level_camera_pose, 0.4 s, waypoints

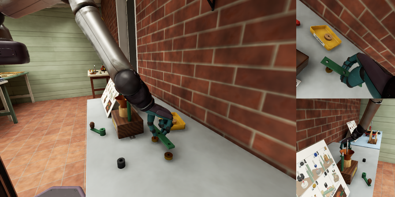R 38 280 444, 0 100 0, 92 0 39, 19, tips 15 29 124, 24 63 125, 7 64 125, -10 41 57, -22 40 51. Base. Camera 348, 0 31 95, 100 2 0
R510570361500600500592500539019t500500500i500500500m500500500r500500500l500500500 B500500500

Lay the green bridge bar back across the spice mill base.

R501550378501600501592498539004t502515495i499492498m499491497r500502499l500501499
